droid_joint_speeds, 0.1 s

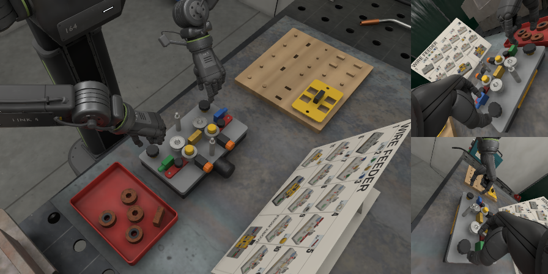R joints 104 49 -112 109 104 -42 -15, 489 -110 121, -1 -2 -100, 37 93 -2, 24, tips 12 14 104, 12 65 105, 5 37 62, -8 34 55, -18 33 50. L joints 111 41 -118 126 55 -58 82, 475 85 117, 0 0 -100, -96 28 0, 24, tips 13 -14 104, 13 -65 105, 6 -37 63, -9 -34 55, -18 -33 50. Torso joints 708. Base. Camera 905 -339 778, -41 40 -82, 70 71 0

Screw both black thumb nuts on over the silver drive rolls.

[0.00, 0.00, 0.00, 0.00, 0.00, 0.00, 0.00, 0.70, 0.000, 0.000, 0.000, 0.000, 0.000, 0.000, 0.000, 0.000, 0.000, 0.000, 0.000, 0.000, 0.000, 0.000, 0.000, 0.00, 0.00, 0.00, 0.00, 0.00, 0.00, 0.00, 0.71, 0.000, 0.000, 0.000, 0.000, 0.000, 0.000, 0.000, 0.000, 0.000, 0.000, 0.000, 0.000, 0.000, 0.000, 0.000, 0.000, 0.000, 0.000, 0.00]
